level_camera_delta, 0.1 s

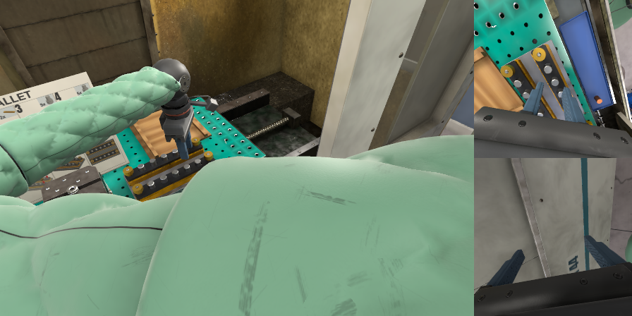R 513 843 405, -47 58 67, 36 81 -45, 110. L -159 505 561, 0 100 0, -9 0 -100, 34. Base. Camera 1568, -3 70 72, 100 4 0

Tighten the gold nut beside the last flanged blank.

R500500500500500500500 L482499486500447500499 B500500500
